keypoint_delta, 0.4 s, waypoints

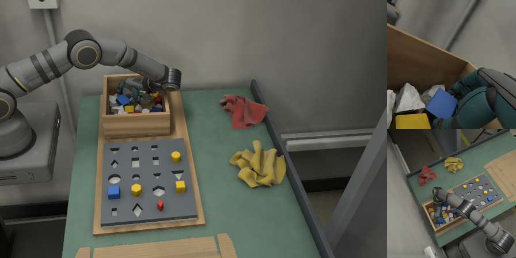R -205 847 1077, -44 90 0, -72 -36 59, 34, tips 13 15 104, 18 62 105, 3 62 106. Base. Camera 897, 3 67 74, 100 -5 0

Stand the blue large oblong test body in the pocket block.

R504492499489494509510504492t501511498i500493499m500495499
